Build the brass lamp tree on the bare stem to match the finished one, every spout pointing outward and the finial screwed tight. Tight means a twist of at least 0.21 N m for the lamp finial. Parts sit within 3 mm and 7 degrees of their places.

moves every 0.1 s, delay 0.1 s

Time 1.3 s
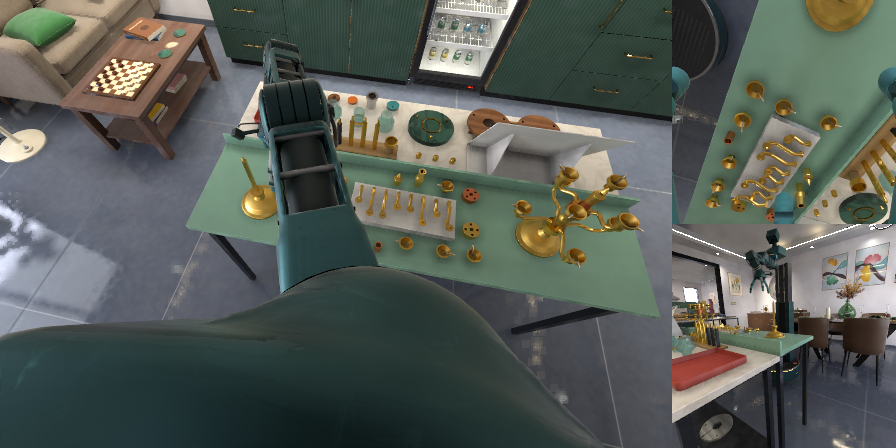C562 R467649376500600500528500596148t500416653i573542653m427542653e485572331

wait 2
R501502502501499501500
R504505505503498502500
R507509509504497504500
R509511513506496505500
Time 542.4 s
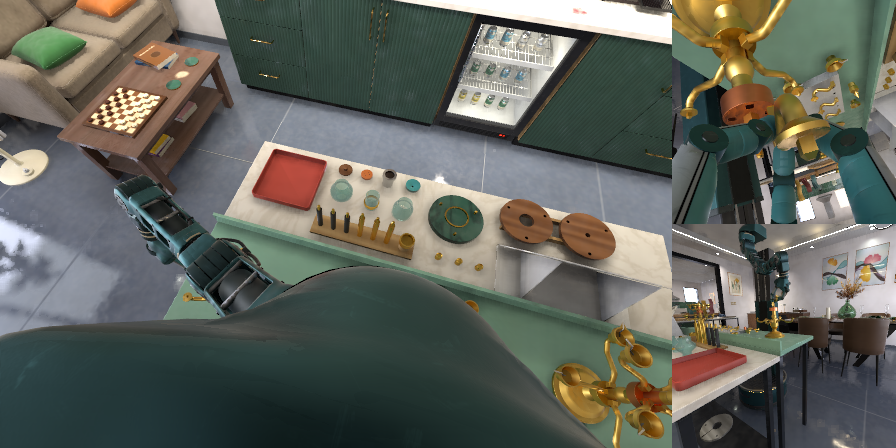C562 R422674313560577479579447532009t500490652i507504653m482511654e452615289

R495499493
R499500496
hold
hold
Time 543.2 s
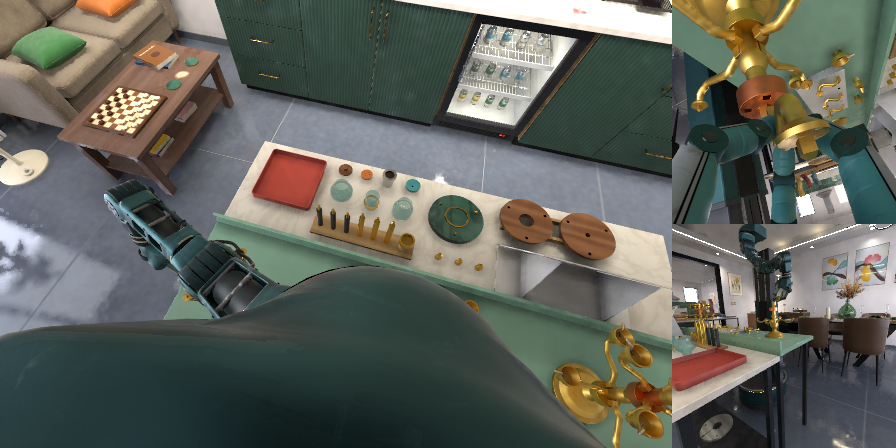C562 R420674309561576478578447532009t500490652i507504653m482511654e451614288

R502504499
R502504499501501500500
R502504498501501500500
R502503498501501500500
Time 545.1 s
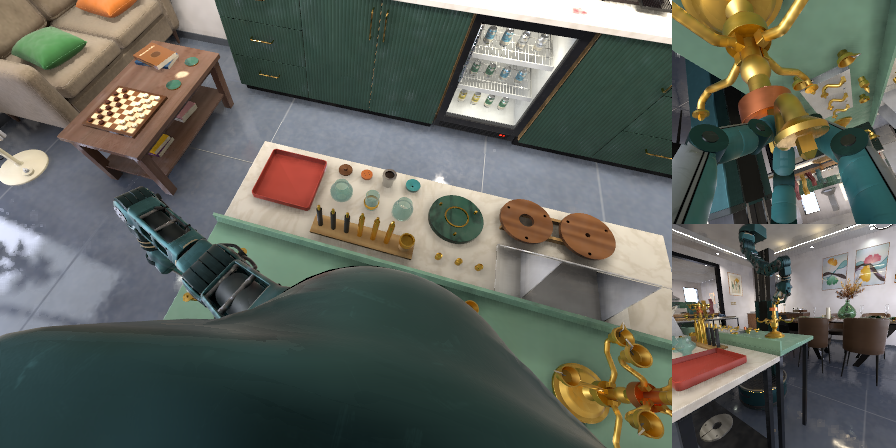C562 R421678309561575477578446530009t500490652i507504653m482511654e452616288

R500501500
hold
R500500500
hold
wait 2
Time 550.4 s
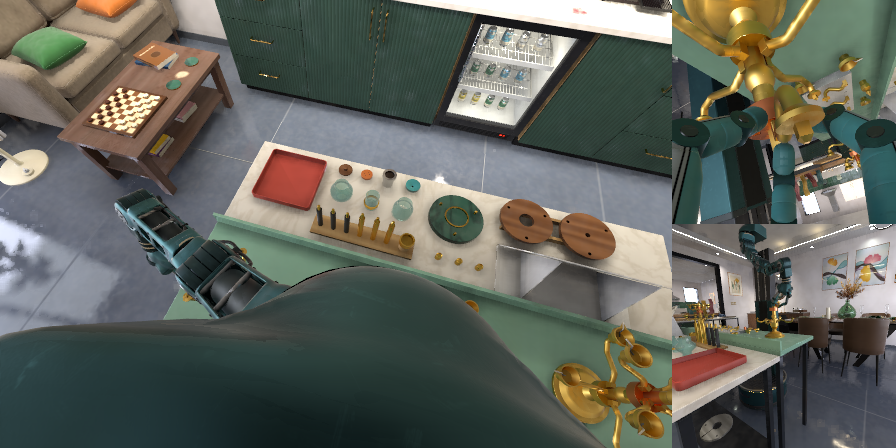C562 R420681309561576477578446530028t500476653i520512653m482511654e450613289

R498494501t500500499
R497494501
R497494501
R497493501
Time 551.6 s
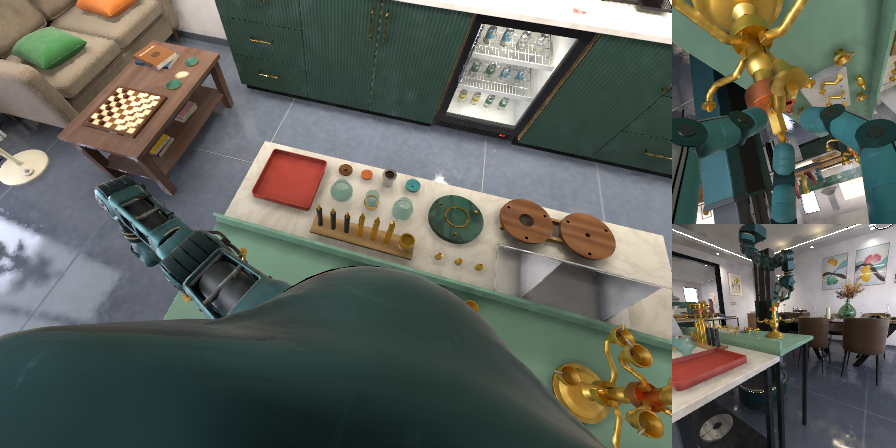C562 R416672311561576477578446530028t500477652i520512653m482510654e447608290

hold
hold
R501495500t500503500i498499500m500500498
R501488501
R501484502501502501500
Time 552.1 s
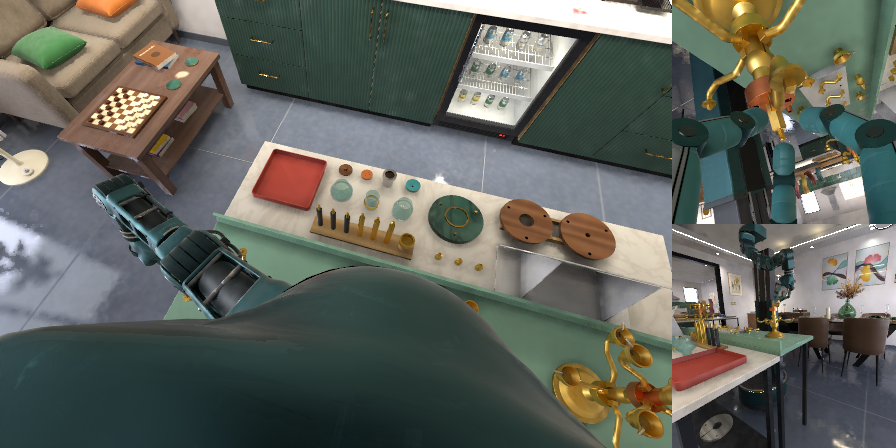C562 R416670311561576477578446530026t500478652i519511653m482510653e447608290

R501483504502504503500
R504486508504506505500
R508489513505508507500
R516496519507509508500
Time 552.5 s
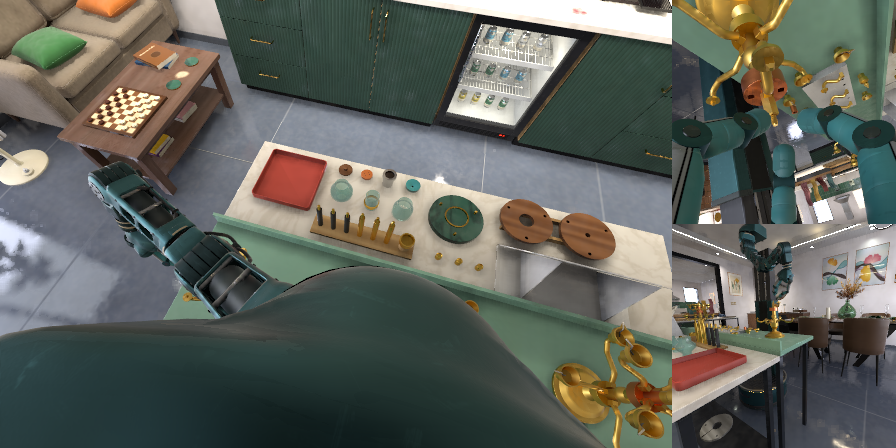C562 R417664314555580477583449523025t500479652i518510653m482510652e450612290

R525502523509508509500
R535510524511506510500
R544515523511503509500
R549517519510500507500
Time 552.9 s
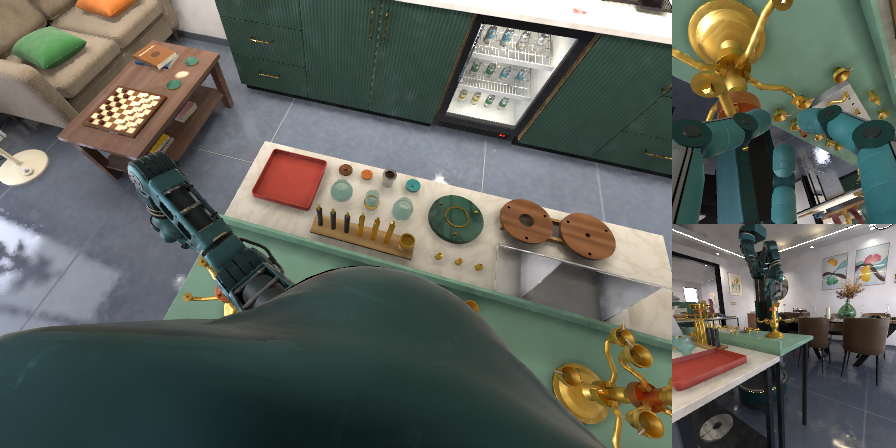C562 R427666323541589483591460508025t500479652i518510653m482510652e462623289

R551518514509497505500
R552518510509495503500
R551518507508494501500
R551518505507494500500
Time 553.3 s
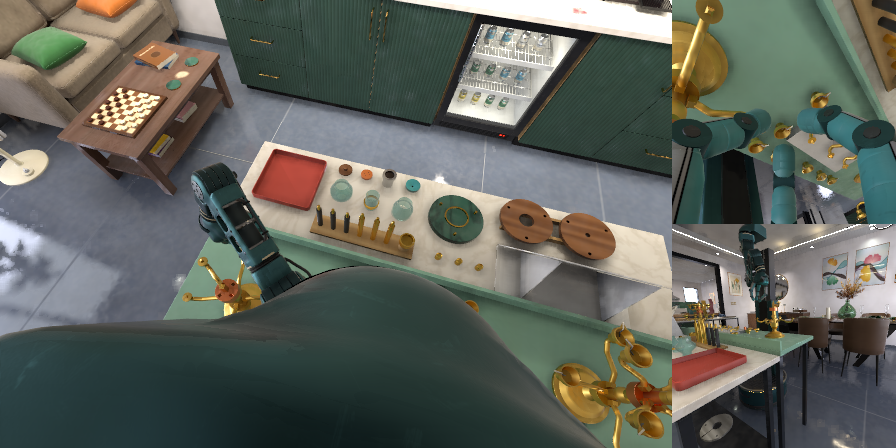C562 R448674329535594497594466507025t500479652i518510653m482510652e478634282

R551518504506493499500
R552517503506492498500
R552515501506492498500
R552515497505492498500
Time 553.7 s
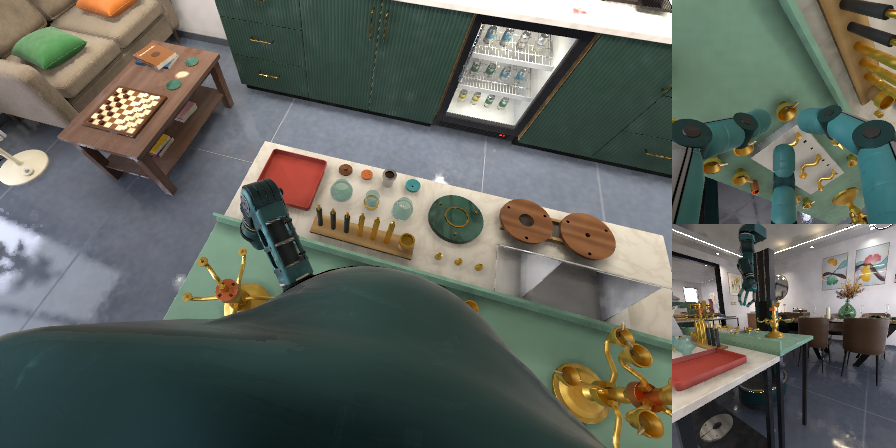C562 R469681331535593509592464513025t500479652i518510653m482510652e491640273

R552515494505491497500
R553514493505491496500
R552513492504491496500
R552513491504491496500
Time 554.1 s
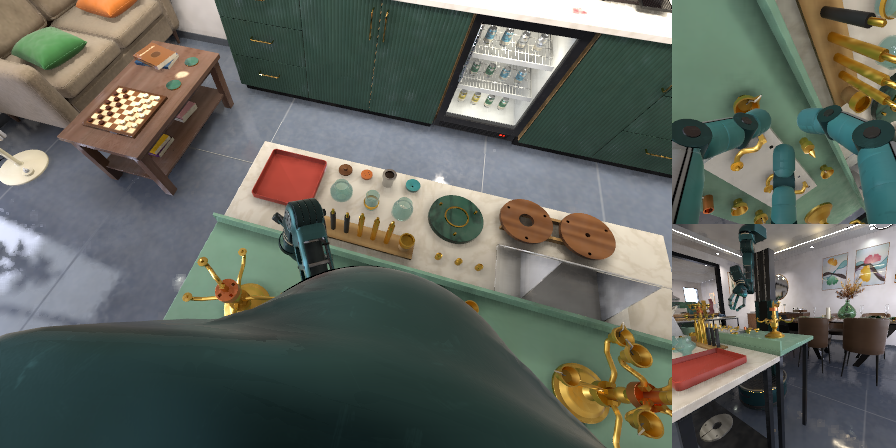C562 R491687329536591520589460522025t500479652i518510653m482510652e500644261

R552513490504491496500
R552512489504492496500
R551511488504492495500
R552510486504491495500
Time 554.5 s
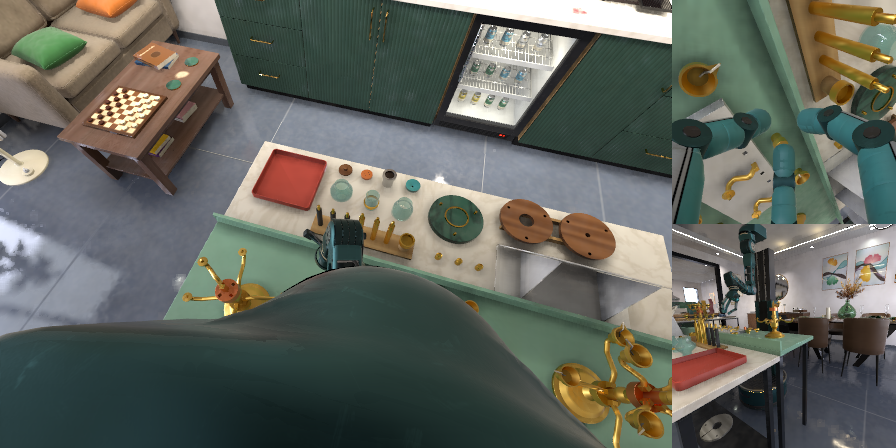C562 R513692325537588529584455530025t500479652i518510653m482510652e503645250

R552510484504491494500
R550509481505491493500
R549508478505490493500
R549508476504490492500
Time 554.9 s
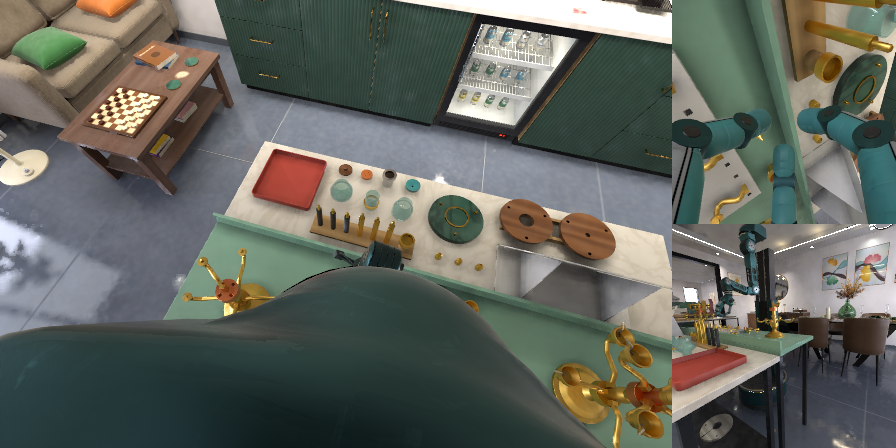C562 R534695318539583540576446537025t500479652i518510653m482510652e500645242

R549508475504489491500
R548508475503488489500
R546507476503487488500
R542508476502486488500
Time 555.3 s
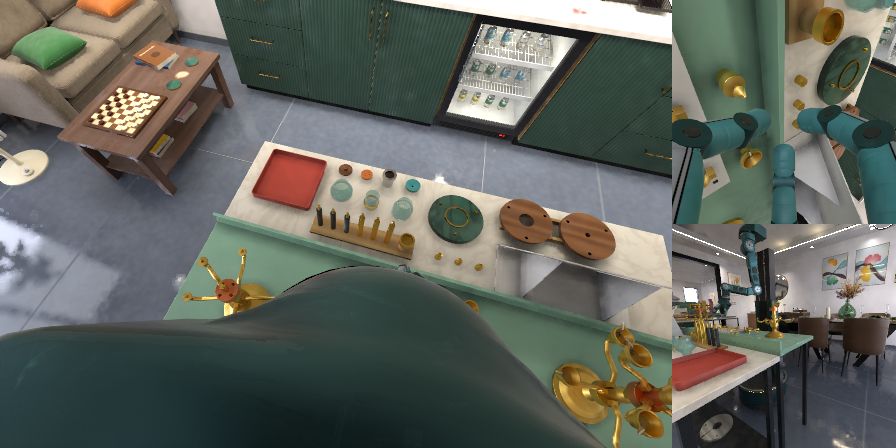C562 R554698308541575551561436546025t500479652i518510653m482510652e495644239

R538507475501485488500
R533506476500485488500
R529505478499485488500
R526505480499485488500
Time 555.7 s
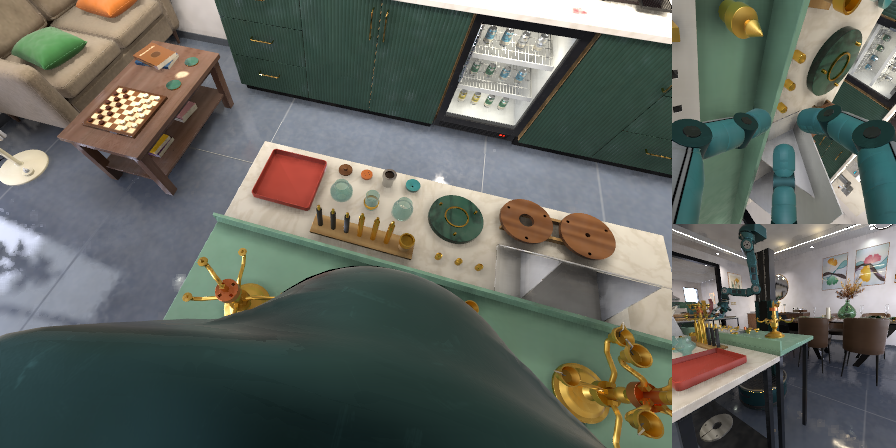C562 R568701298540568562539426555025t500479652i518510653m482510652e493644243

R523505481498485488500
R520505481497485488500
R518505483497485489500
R516504484497485489500
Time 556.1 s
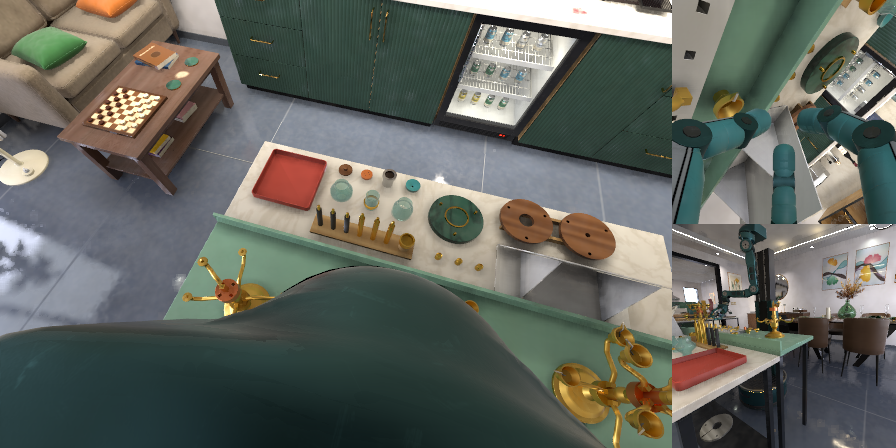C562 R578703290535563570510424564025t500479652i518510653m482510652e496645247

R515504484496485489500
R512505485495485489500
R511506487495485490500
R509507488495485490500
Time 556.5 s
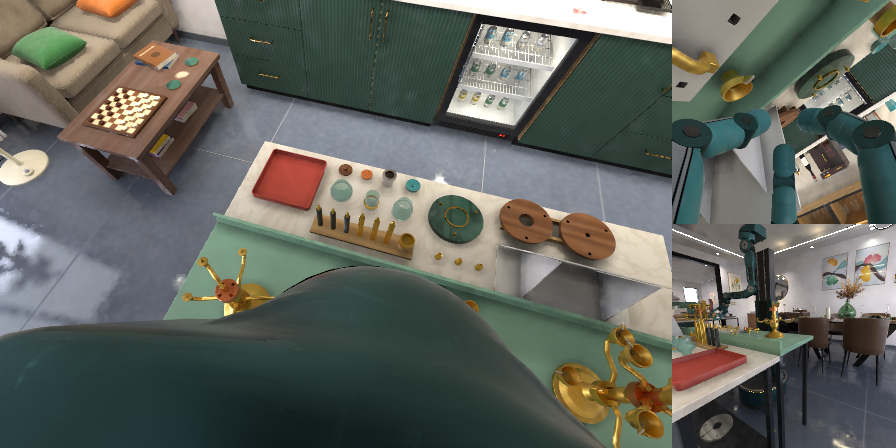C562 R583705284530562573488427567025t500479652i518510653m482510652e498645248

R509507489494485490500
R508508490494485490500
R507508492494485490500
R506508493494485491500
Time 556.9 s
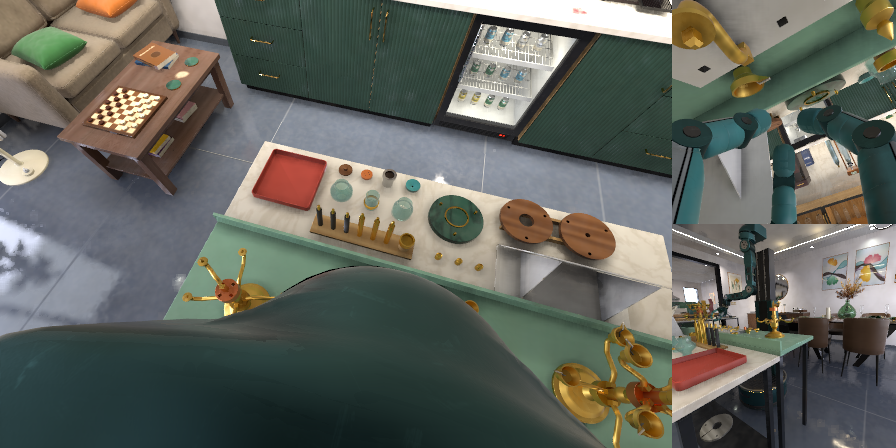C562 R586708280522564574463435567025t500479652i518510653m482510652e502645248

R506508494494485491500
R504510494494485491500
R503510495494486491500
R502509497494488492500
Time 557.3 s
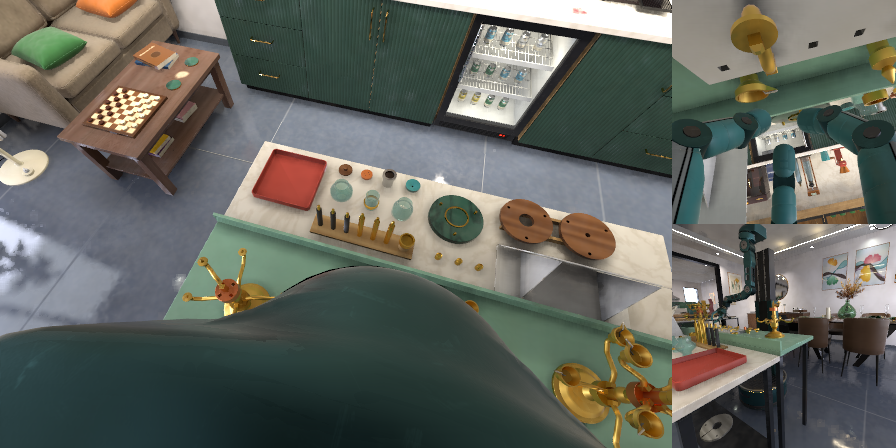C562 R588712277515567572441447561025t500479652i518510653m482510652e505645248

R501508499495489494500
R500508500496491495500
R500507499497493496500
R500509499
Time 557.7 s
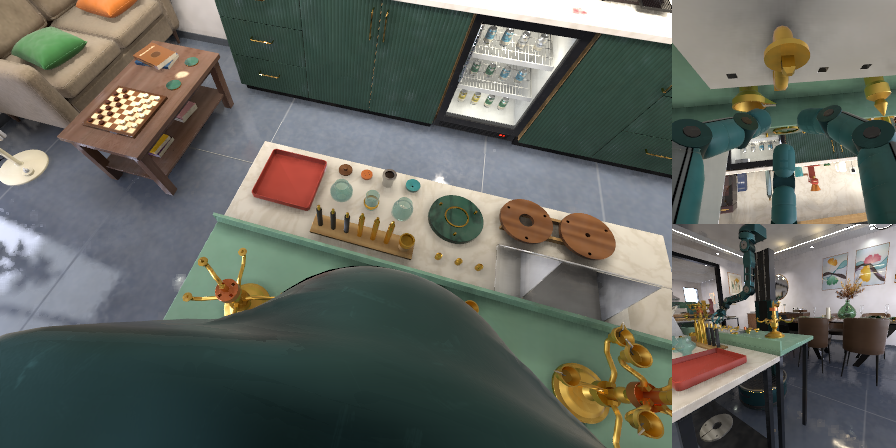C562 R588716277510571570428457555025t500479652i518510653m482510652e507645248

R500510500
R500507500
hold
hold
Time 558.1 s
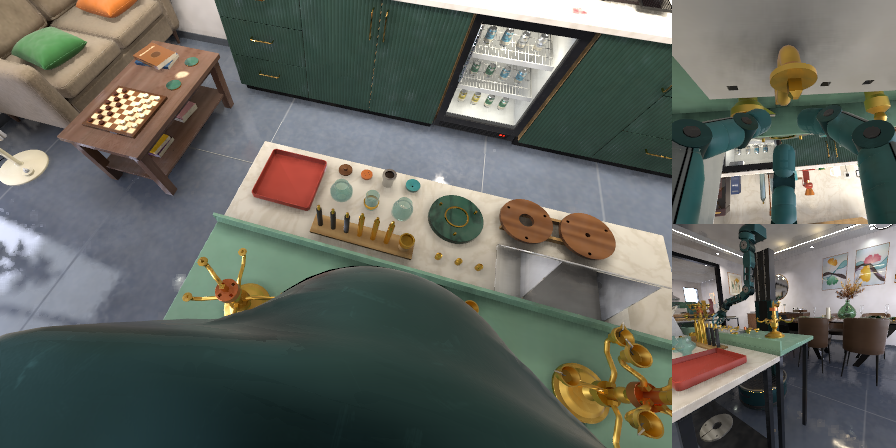C562 R588719277510571569427458554025t500479652i518510653m482510652e509645248

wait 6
R499503501499500499500
R499507502
R498509503500500498500
R499508503500500498500
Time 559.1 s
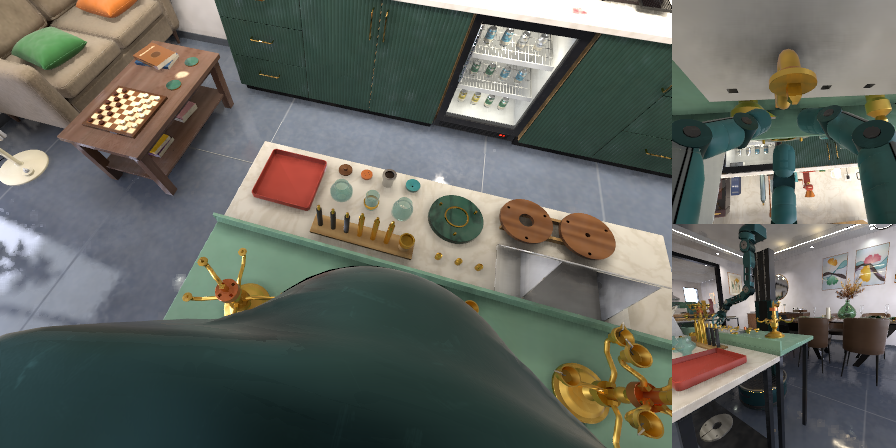C562 R588720277510572569427459554025t500479652i518510653m482510652e509645248

R499508503
R500506503499500499500
hold
R499501500500500499500
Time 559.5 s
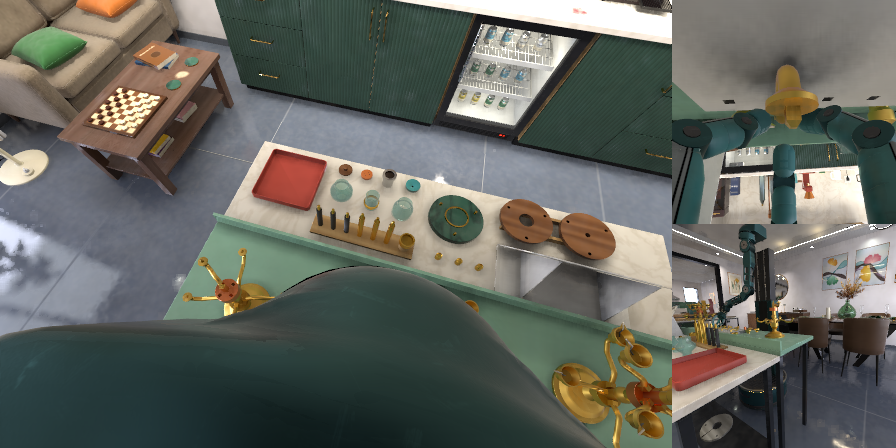C562 R588723278512572569426460554025t500479652i518510653m482510652e509645248

hold
hold
hold
R500502500
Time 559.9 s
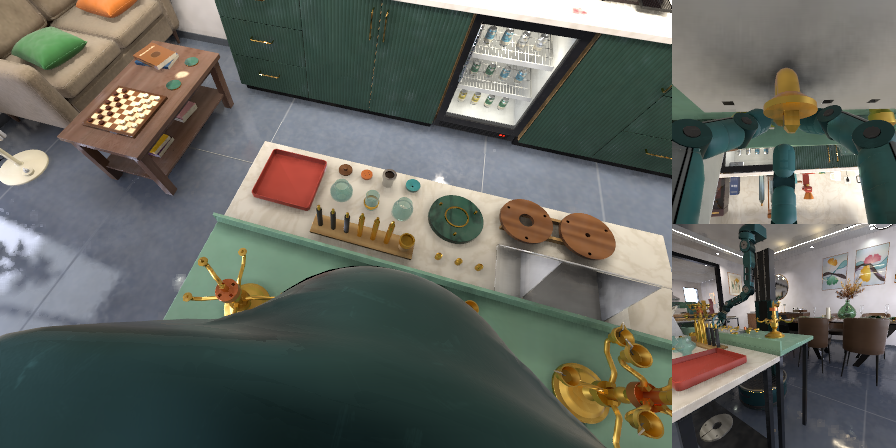C562 R588723278512572569425461554025t500479652i518510653m482510652e509645248

R500503500
R500504500
R500504499
R500504499
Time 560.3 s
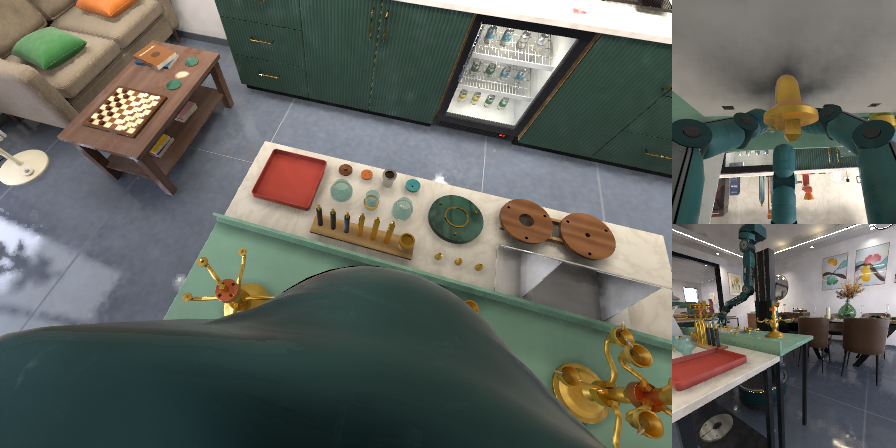C562 R587725278512572569426461554025t500479652i518510653m482510652e509645248

R501504499
R500504500
R500503500
R499502500
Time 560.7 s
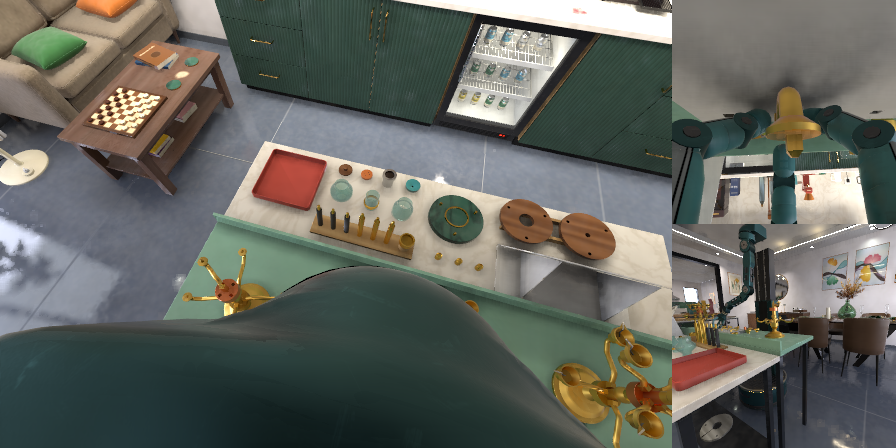C562 R587726278512572569426461554025t500479652i518510653m482510652e510645248

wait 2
R500500500
hold
Rt500504501i497498500
hold
Rt500504501
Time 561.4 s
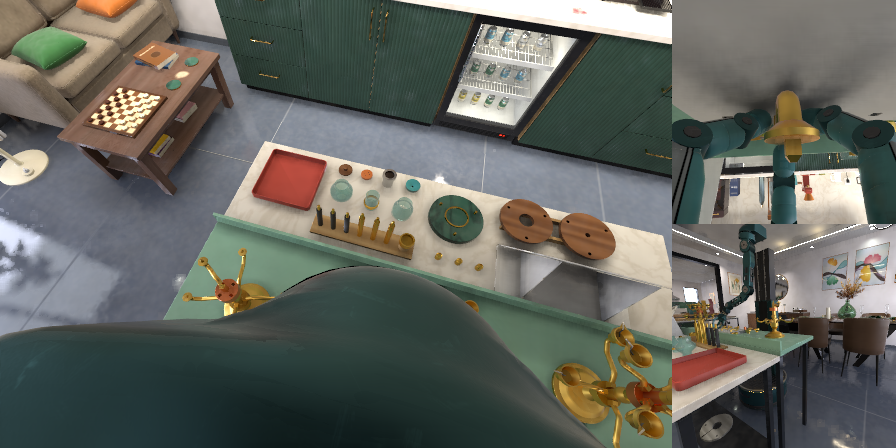C562 R587727278512572569425461554024t500480653i518510653m482510652e511645248

Rt500504500i497498500
Rt500504500i497498500
Rt500505499i497498500
Rt500506499i497498500
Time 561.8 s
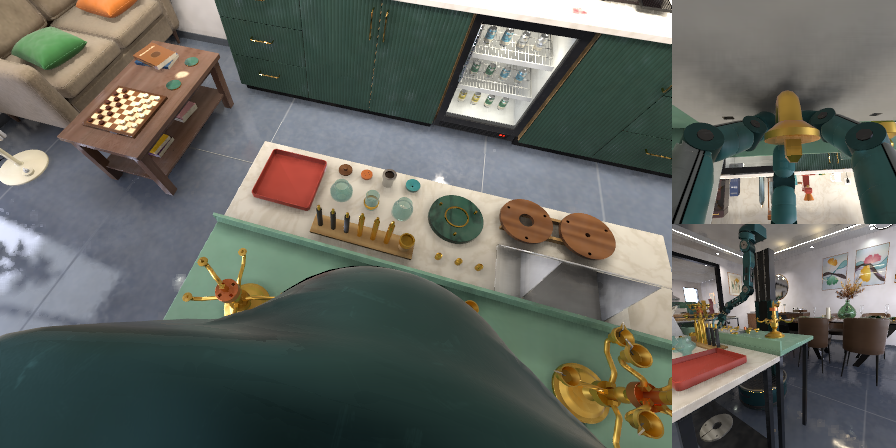C562 R587727278512572569425461554017t500486653i514508653m482510652e511645248

Rt500506499i497498500
Rt500506499
Rt500507498i497498500
Rt500508497
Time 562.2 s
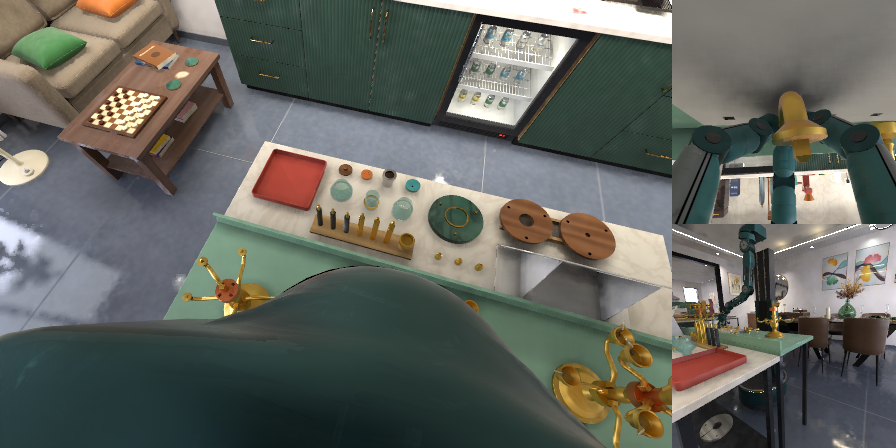C562 R587727278512572568425461554013t500490654i512507654m482510652e510645248

Rt500509495i497498500
Ri496497499
Rt500507495i494497497
R498501501
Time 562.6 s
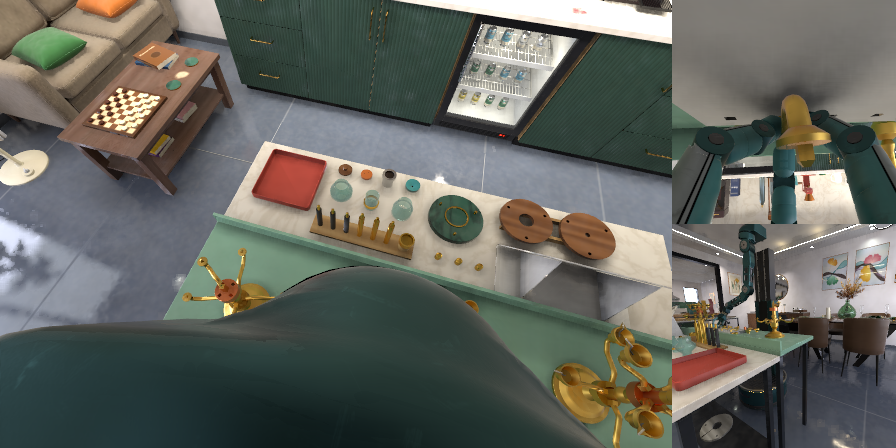C562 R587727278512572568426461554012t500492653i512507655m482510652e510645248

hold
hold
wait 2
Rt500499501i495497497
Ri493496497
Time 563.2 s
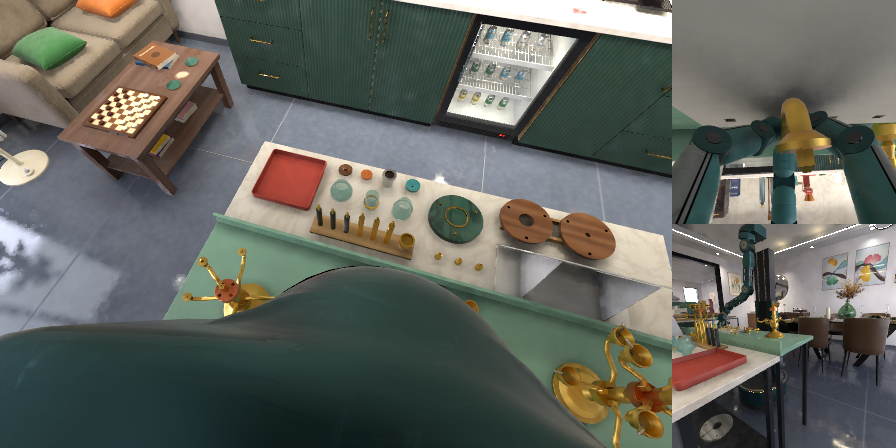C562 R588727278512572568425461554010t500492652i510506654m482510652e511645248

Rt500500501i493496496
Ri493496497
Rt500503500i494497497
Rt500505499
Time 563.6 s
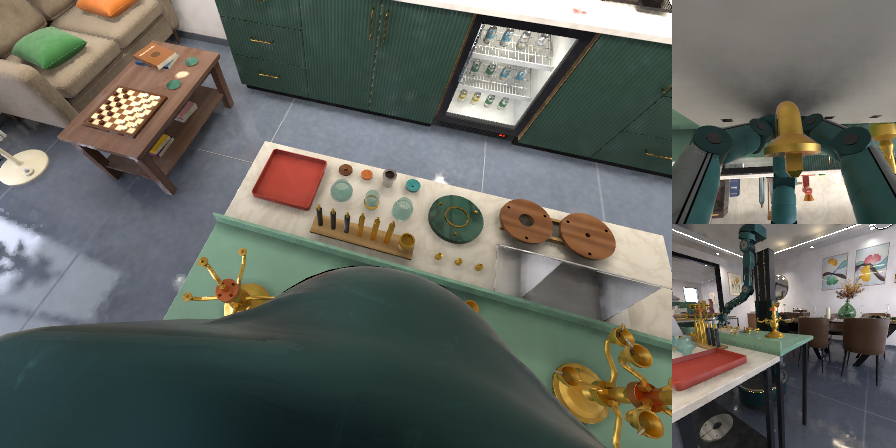C562 R587727278512572568425461554009t500490654i507504652m482510652e511645248

hold
hold
Rt500500498i501501500
Rt500497499
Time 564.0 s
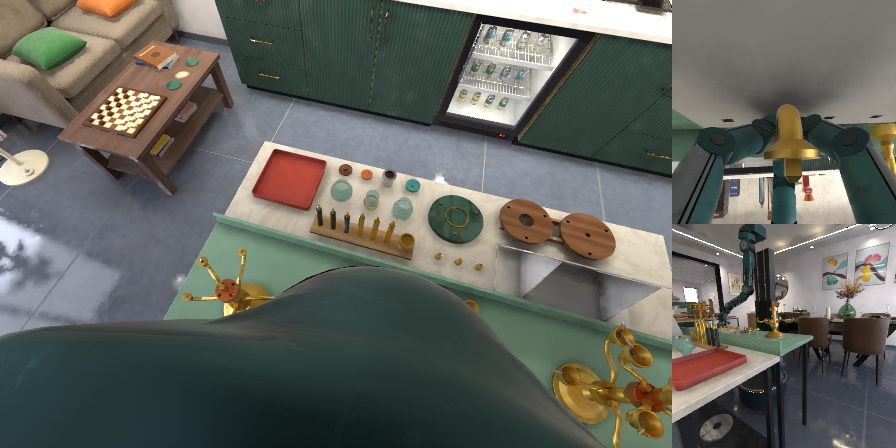C562 R587727278512572568425461554008t500491654i506503652m482511652e511645248

Rt500497499
Rt500500498i501500501
Rt500504497
R500499500t500508497i499499500
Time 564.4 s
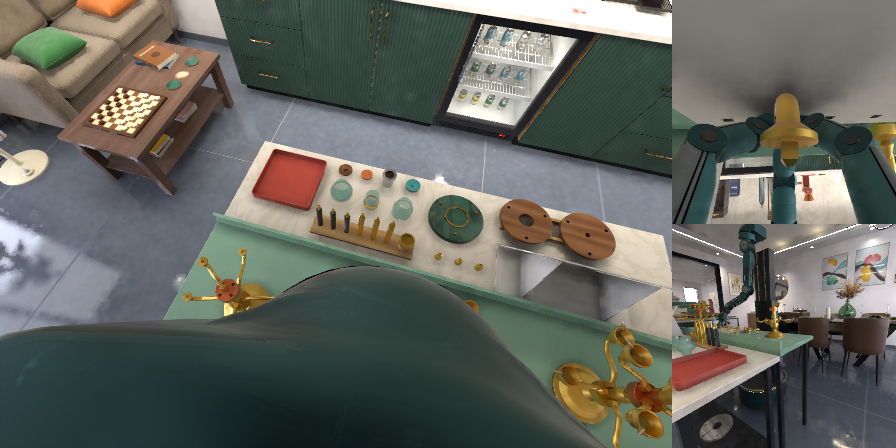C562 R587727278512572569425461554012t500488653i508505653m482511652e511645248

R500498500499500500500t500505500i497498499
R500496500t500505500i496497498
R500495501498500501500t500505499i494497497
R499495501t500504500
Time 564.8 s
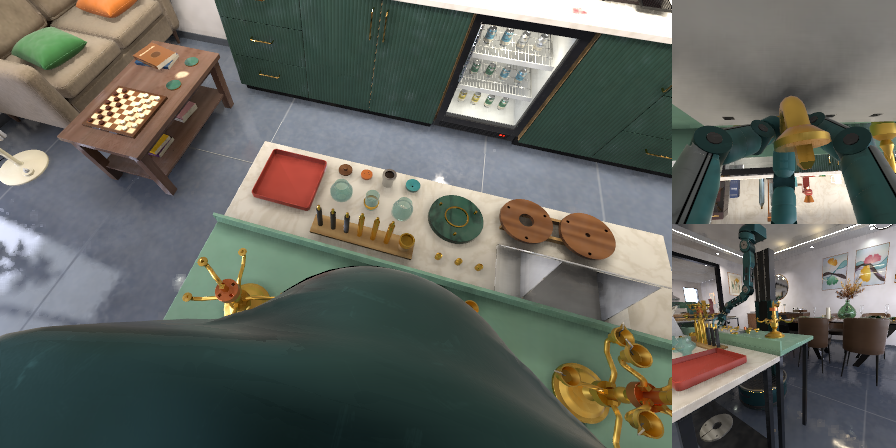C562 R587727278512572568425462554009t500492652i509505654m482511652e510645248

R499495501t500502500
R499494500t500499500
R500493500
R500494500t500497499i499500499
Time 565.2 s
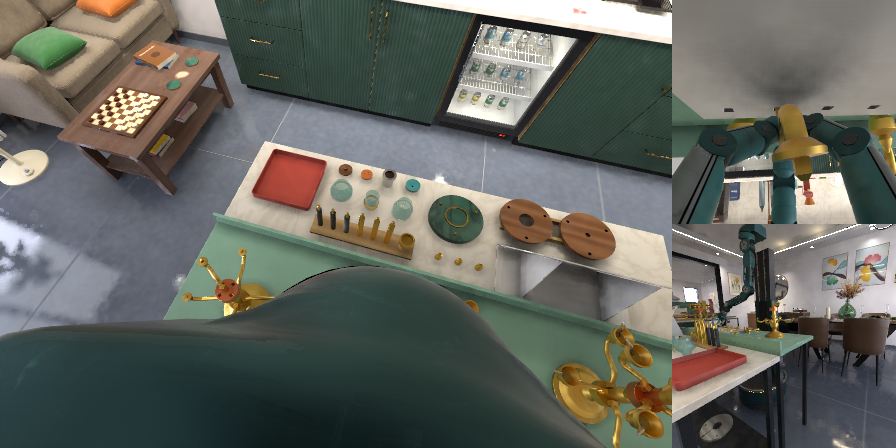C562 R587724278512573567426462555008t500493653i507504653m481511652e509645248

R500494500t500497499i501500499
R500495500
R501496500t500501498
Rt500505498i497498498
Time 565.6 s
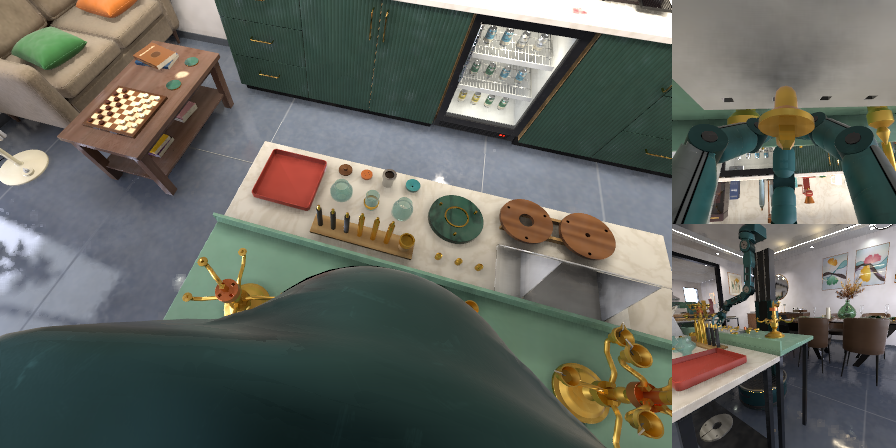C562 R587722278512573567426462555013t500488653i509505653m482511652e508645248

Rt500506499i495497498
hold
hold
Ri496498499
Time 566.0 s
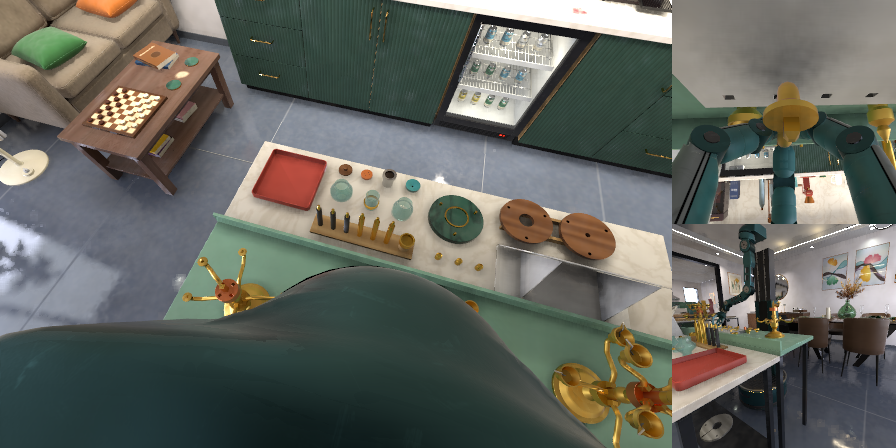C562 R587722278512573567426462555012t500490653i509505653m481511652e508645248

Ri495497498
Rt500505498i494496497
Rt500506498i493496496
Rt500507498i492495495
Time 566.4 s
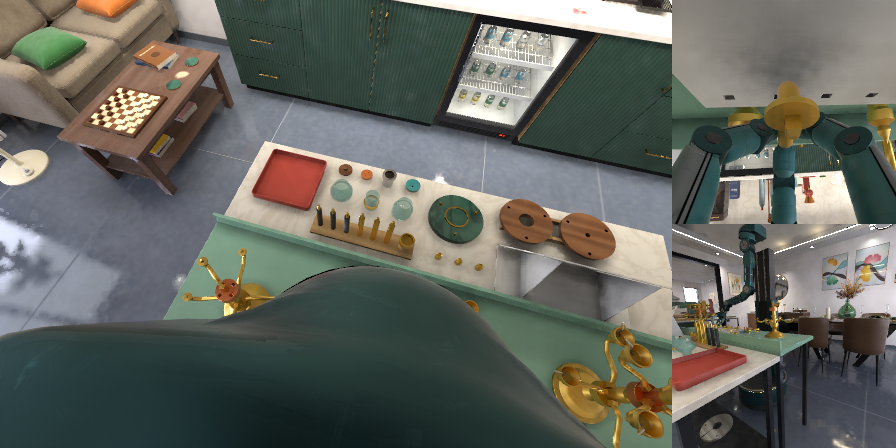C562 R587722278512573567426462555011t500491653i509505654m481511652e508645248

R500499500499500500500t500507497i491495495
R500499500498500501500i490494494
R499500500497501501500t500505496
R500499500497501501500t500502497
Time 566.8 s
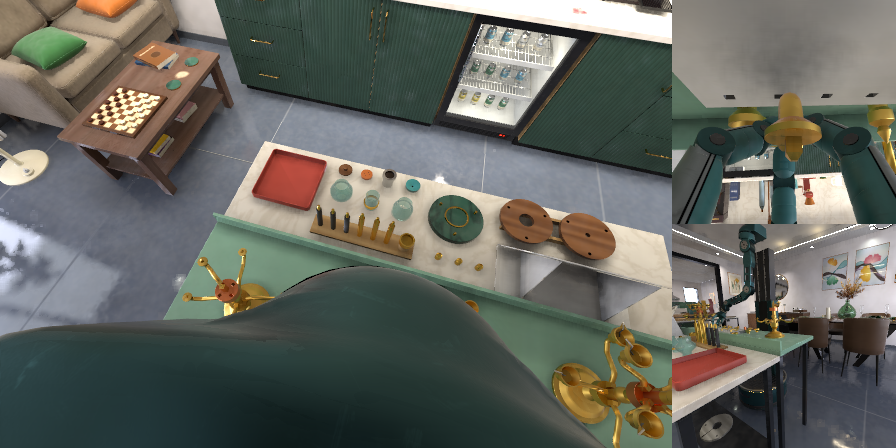C562 R587722278511574566426462556008t500493652i507504652m481511653e508645248

R500500500496501501500t500500498i494496496
R500499500496501501500
R500500500496501501500
R500500500496502501500t500498504i505503503
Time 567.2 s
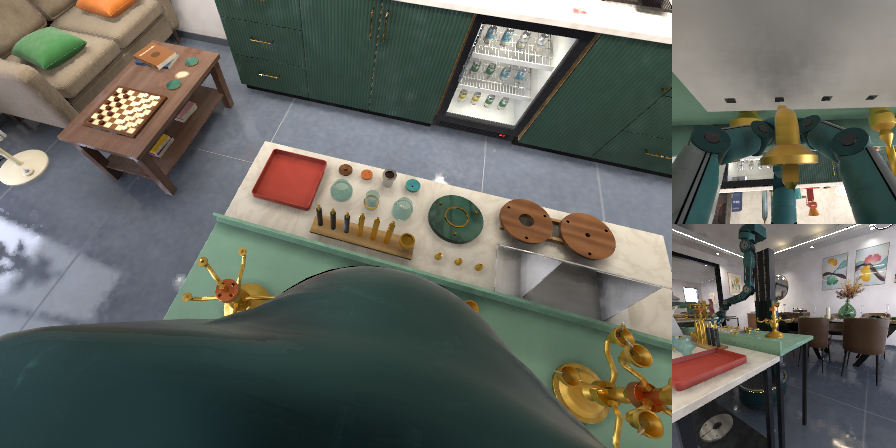C562 R587722278511578562427464559007t500493651i505503651m480511653e507645249

R501499500496502501500t500500503i507504504
R500499501497501501500t500500502i509505504
R500500500498500500500t500502500i504502502
R500500500498500500500t500503498i497498498
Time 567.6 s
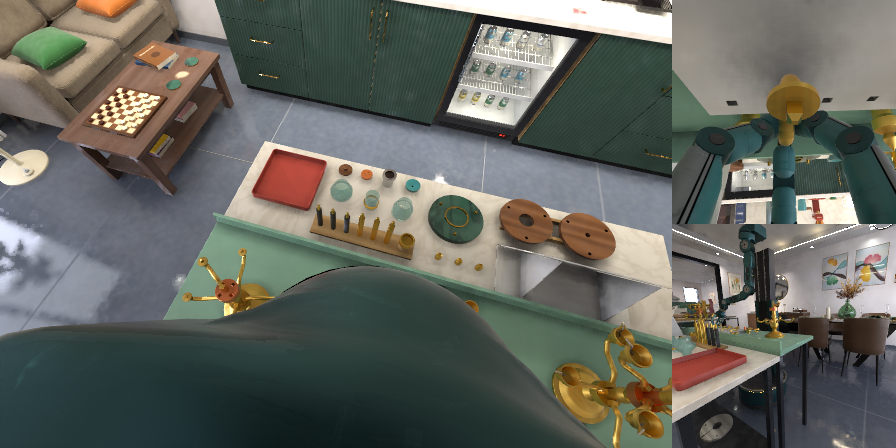C562 R587722278511581557429466562014t500490655i513507655m481511652e507645249

Rt500505496i492495496
hold
Rt500502498
Rt500502498
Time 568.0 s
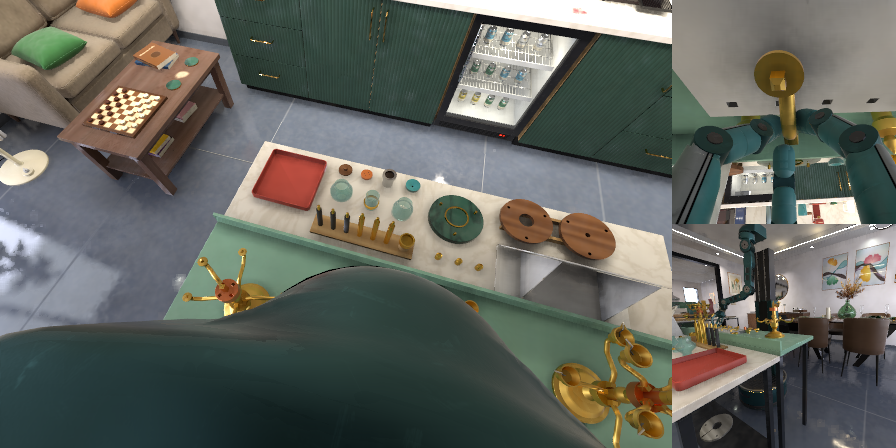C562 R587722278511582556429467563015t500491653i515508656m482511652e507645249

Rt500504498
Rt500506497
Ri493496497m506497500
Rt500508497i489494495m505497501
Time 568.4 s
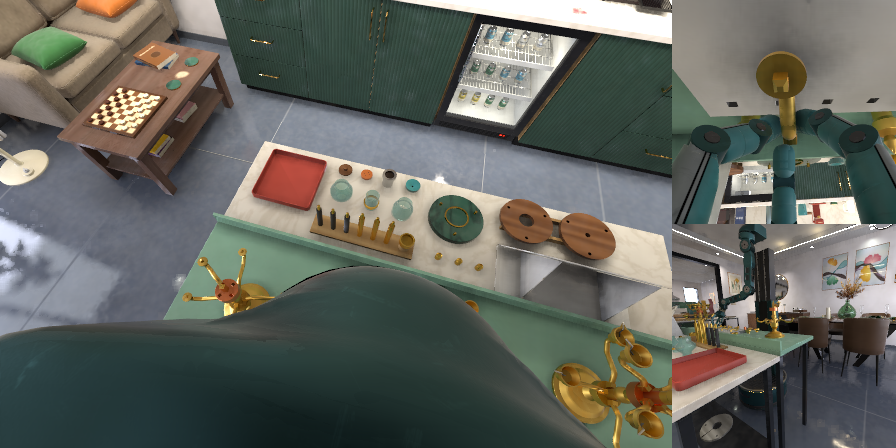C562 R588722278511582556429467562015t500490653i514508656m482511652e507645249

Rm505497501
Rt500509497m506497500
Rm508496498
Rm509495496
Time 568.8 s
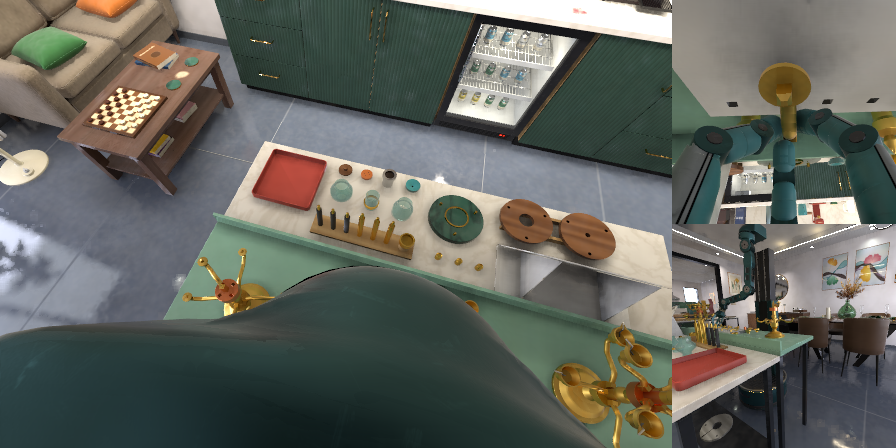C562 R588722278511582556429467562012t500491653i514508656m485509654e507645249

Rt500508496m507496496
hold
hold
hold
